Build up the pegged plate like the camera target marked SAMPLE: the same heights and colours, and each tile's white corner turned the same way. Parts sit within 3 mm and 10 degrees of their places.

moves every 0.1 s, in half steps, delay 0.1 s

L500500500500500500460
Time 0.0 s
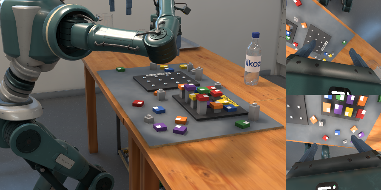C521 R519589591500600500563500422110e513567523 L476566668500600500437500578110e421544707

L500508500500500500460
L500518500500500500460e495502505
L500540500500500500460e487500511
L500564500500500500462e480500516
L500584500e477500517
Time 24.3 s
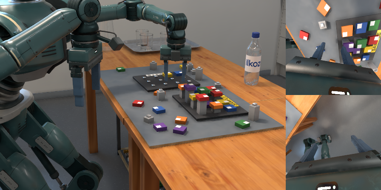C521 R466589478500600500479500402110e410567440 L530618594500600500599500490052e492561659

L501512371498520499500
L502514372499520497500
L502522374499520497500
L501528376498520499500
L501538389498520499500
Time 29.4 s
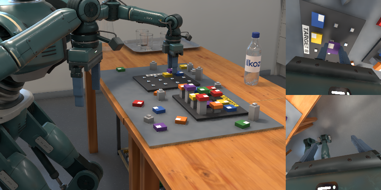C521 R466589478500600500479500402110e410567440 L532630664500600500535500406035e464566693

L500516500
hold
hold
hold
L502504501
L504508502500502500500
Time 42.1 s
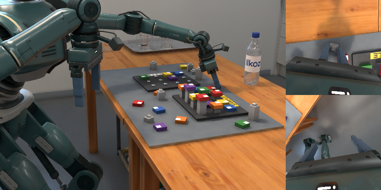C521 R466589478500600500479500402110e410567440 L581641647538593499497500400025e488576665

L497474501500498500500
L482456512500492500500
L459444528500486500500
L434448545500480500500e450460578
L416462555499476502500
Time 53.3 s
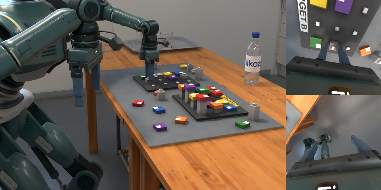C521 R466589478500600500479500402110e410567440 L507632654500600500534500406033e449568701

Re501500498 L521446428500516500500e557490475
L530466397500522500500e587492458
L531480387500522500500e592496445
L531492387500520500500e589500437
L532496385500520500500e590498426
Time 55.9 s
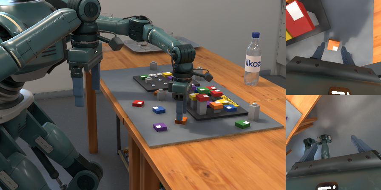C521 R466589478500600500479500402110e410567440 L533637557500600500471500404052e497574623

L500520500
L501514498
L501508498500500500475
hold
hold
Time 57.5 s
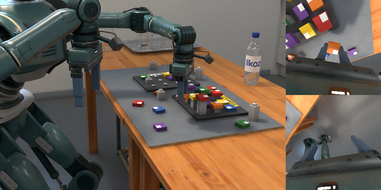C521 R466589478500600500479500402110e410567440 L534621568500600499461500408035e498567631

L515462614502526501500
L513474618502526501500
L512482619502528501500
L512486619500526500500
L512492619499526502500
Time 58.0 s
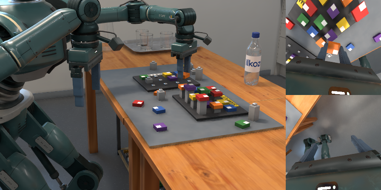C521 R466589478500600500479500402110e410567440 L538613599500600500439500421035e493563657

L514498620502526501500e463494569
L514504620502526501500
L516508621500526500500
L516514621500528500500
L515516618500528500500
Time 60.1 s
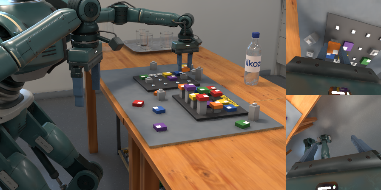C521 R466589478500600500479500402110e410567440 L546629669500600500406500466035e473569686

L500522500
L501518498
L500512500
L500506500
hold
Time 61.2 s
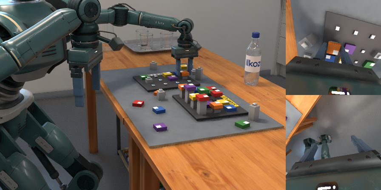C521 R466589478500600500479500402110e410567440 L546635669500600500406500467043e473571685

L500480500
L503462503498496499500
L504442511496488498500e498474505
L508440526493472497493
L514456548487452494500
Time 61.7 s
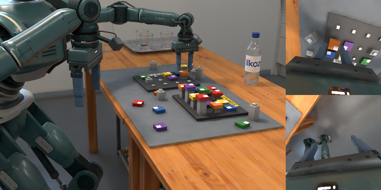C521 R466589478500600500479500402110e410567440 L546627670501600499407500463043e473568686

L520476564484438491500
L522486569486434487500
L523494572487434485500
L525500572488434484500
L525508571492436483500
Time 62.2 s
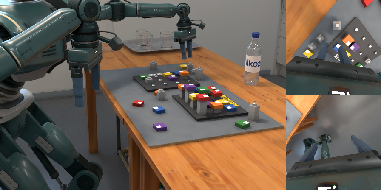C521 R466589478500600500479500402110e410567440 L551619686514598489441500420036e469566689

L524514570495436482500
L521520562496438480500
L516526553497444481500
L512528536499458487500
L506524520501476494500
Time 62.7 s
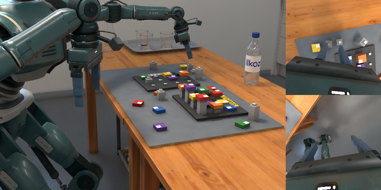C521 R466589478500600500479500402110e410567440 L557624704534594498495499400036e464569693

L503516508502488496500
L501508503
hold
hold
L500526500500498500500
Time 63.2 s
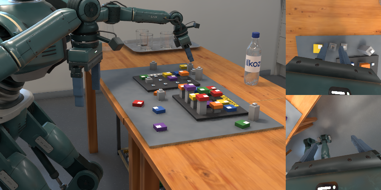C521 R466589478500600500479500402110e410567440 L558628706538593503508500400036e464570693

L500550500500496500500
L500546500
L500528500
L501518498
L499512497500500500481
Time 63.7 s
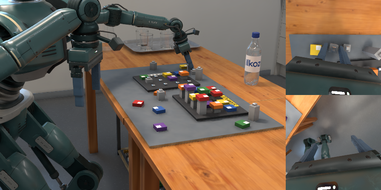C521 R466589478500600500479500402110e410567440 L558636706538593504509500400036e465572692

L498506499
hold
hold
L500498500
L500488500
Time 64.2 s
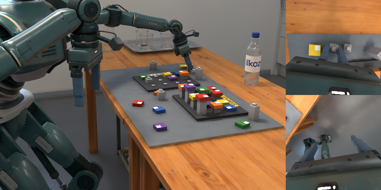C521 R466589478500600500479500402110e410567440 L558638706538593504509500400025e465573692

L499472497
L495450487500498500500
L489434471500496500500
L478436442499492502500
L469446416499488502500
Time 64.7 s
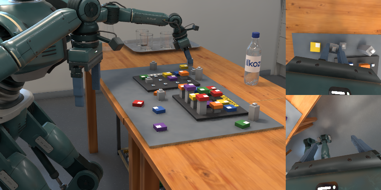C521 R466589478500600500479500402110e410567440 L557628703538593504511500401025e462570694

L463462400500488500500
L460476393500488500500
L461486391499488502500e498492504
L463494392497486501500e511492496
L461508391497486501500
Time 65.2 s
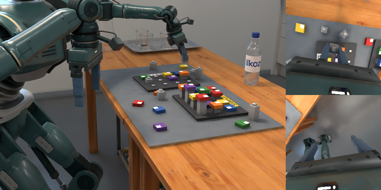C521 R466589478500600500479500402110e410567440 L547618677537593509522501402025e456567697

L461522395499488502500
L469538416500490500500
L478550442500492500500
L489546471499494502500
L498532490
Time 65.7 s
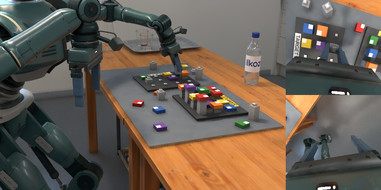C521 R466589478500600500479500402110e410567440 L539626653536592513532500405025e462568694

L500518500
hold
hold
hold
L500502500
L501506498
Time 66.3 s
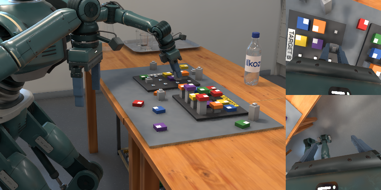C521 R466589478500600500479500402110e410567440 L538630651535593513534500406025e463569694

L501516498
L500522500
L500520500
L500512500
L500506500
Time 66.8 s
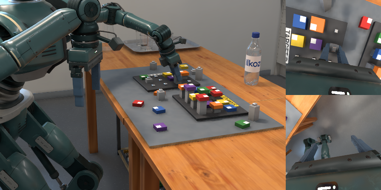C521 R466589478500600500479500402110e410567440 L538634651535593513534500406025e463570693

hold
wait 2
L500500500500500500514
L500500500500500500508
hold
hold
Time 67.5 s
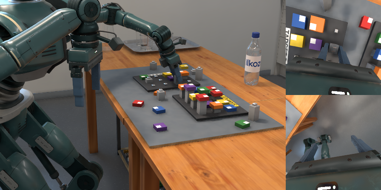C521 R466589478500600500479500402110e410567440 L538635651535593513534500406036e463571693

L500492500
L500480500
L501458503
L504430506
L516424529498502504509
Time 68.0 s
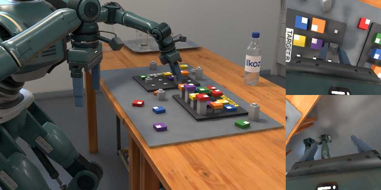C521 R466589478500600500479500402110e410567440 L538630651535593513534500406033e463570693

L535440568497506507500
L551468597496508509500e498486504
L555492608497508512500e509492495
L557510609497508512500e524498485
L558526607498508510500
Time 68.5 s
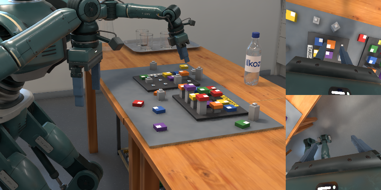C521 R466589478500600500479500402110e410567440 L548618670529595508529500404042e463566694

L551540597499508508500
L541554580499506508500
L528554554499504506500
L515544526
L505528509
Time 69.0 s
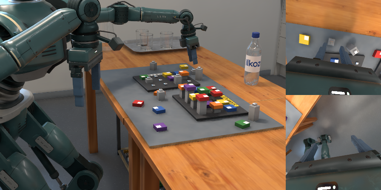C521 R466589478500600500479500402110e410567440 L560628694521598504523499403042e474569685

hold
hold
hold
hold
L502520501
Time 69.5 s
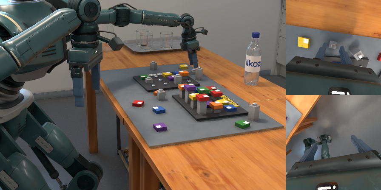C521 R466589478500600500479500402110e410567440 L561632695521598504523500403042e475571684

L502540501
L500540500
L500528500
L500518500
L500510500
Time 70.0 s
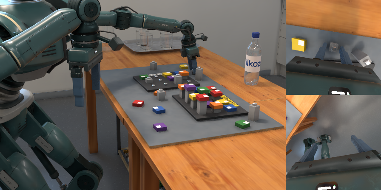C521 R466589478500600500479500402110e410567440 L561640695521598504523500403042e476574682

L500504500
hold
L500500500500500500475
hold
hold
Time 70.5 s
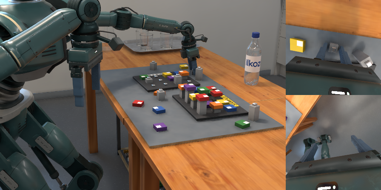C521 R466589478500600500479500402110e410567440 L561641695521598504523499403035e476574682

hold
hold
hold
L500498500
L500488500
L496474498
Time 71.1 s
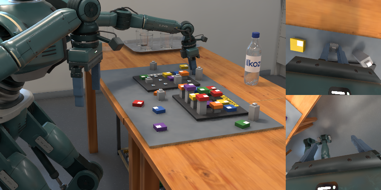C521 R466589478500600500479500402110e410567440 L561640695521598504523500403025e476574682

L480456491500498500500
L462444481500496500500
L435448469499494502500
L414460457499494502500
L402474454499494502500
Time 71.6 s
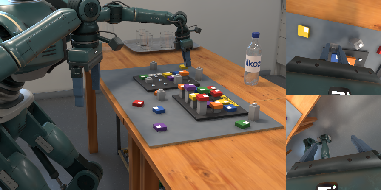C521 R466589478500600500479500402110e410567440 L550628690521598506526500403025e466569691

L400486453499494502500
L399500453499494502500
L403510452499494502500
L414520457497494501500
L429528464497494501500
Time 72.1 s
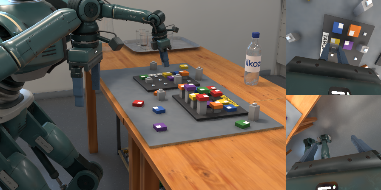C521 R466589478500600500479500402110e410567440 L524627677521598507531500405025e445566702

L453532477
L479526488
L493516497
hold
hold
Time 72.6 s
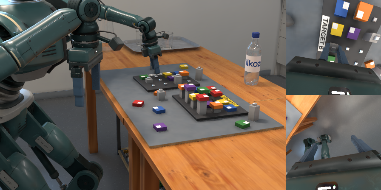C521 R466589478500600500479500402110e410567440 L515633673520598507533500406025e439566704

hold
L501506498
L501512498
L500518500
L499522502
L500520500
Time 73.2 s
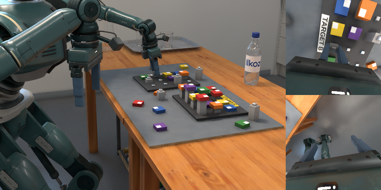C521 R466589478500600500479500402110e410567440 L515636673520598507533500406025e439566704

L500514500
hold
hold
hold
L500500500
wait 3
L500500500500500500515
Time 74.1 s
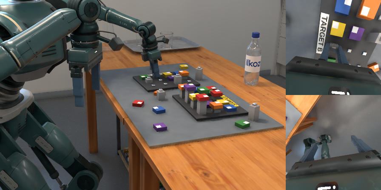C521 R466589478500600500479500402110e410567440 L515638673520598507533500406025e440566704

L500500500500500500508
hold
hold
hold
hold
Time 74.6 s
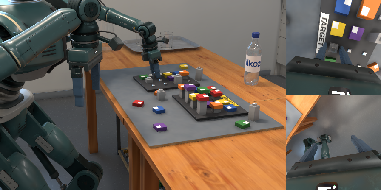C521 R466589478500600500479500402110e410567440 L515638673520598507533500406040e440566704

hold
hold
L500496500
L499486502
L498466499
L500440491
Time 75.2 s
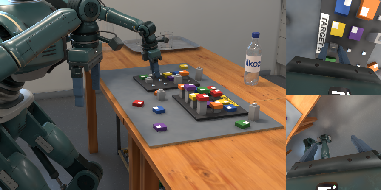C521 R466589478500600500479500402110e410567440 L515636673520598507533500406033e440566704

L502428470499498502519
L502440426499496506500
L502462392499496508500
L500480377497496507500
L498488377497496507500
